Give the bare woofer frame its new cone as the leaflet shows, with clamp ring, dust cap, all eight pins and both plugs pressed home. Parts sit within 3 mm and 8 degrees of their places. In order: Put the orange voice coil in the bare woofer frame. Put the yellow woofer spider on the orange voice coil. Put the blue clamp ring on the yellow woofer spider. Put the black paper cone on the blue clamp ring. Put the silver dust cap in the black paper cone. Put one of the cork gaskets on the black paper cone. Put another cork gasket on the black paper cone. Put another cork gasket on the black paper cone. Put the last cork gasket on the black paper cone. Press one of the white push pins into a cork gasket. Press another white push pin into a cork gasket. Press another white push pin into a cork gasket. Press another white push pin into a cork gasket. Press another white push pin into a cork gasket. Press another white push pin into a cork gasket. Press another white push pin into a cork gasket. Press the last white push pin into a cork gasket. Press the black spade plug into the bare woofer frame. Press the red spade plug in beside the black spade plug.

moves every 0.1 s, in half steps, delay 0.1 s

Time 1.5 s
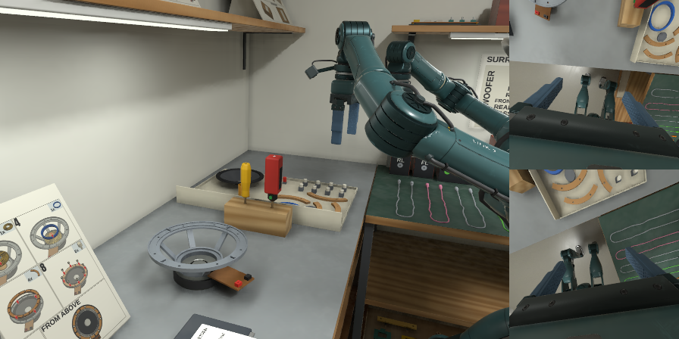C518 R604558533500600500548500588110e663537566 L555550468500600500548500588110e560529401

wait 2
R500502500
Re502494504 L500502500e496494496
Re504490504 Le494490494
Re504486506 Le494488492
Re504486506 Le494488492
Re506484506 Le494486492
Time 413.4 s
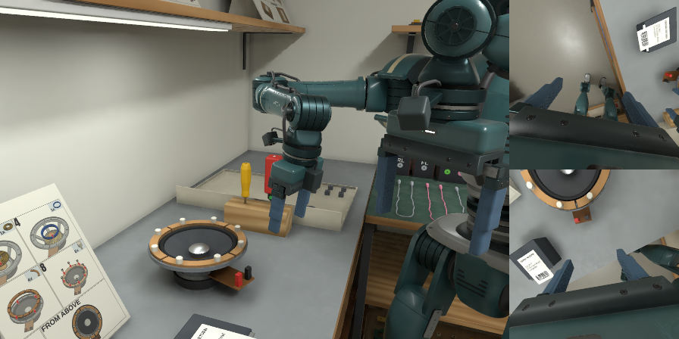C518 R520582423488599509561500579080e513529492 L553550352500600500445500583110e618511318

hold
hold
hold
hold
hold
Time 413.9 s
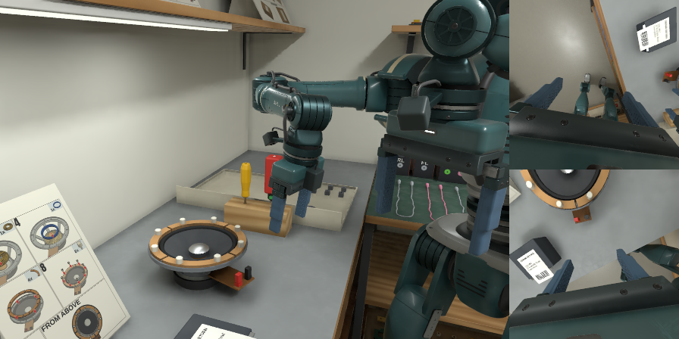C518 R520582423488599509561500579080e513528492 L553550352500600500445500583110e618511318

hold
hold
hold
hold
hold
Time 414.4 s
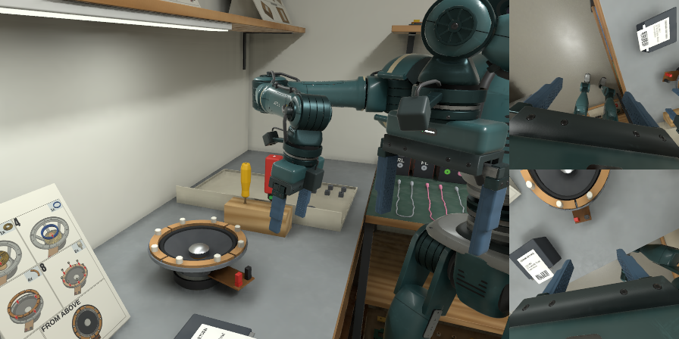C518 R520582423488599509561500579080e513528492 L553550352500600500445500583110e618511318

done
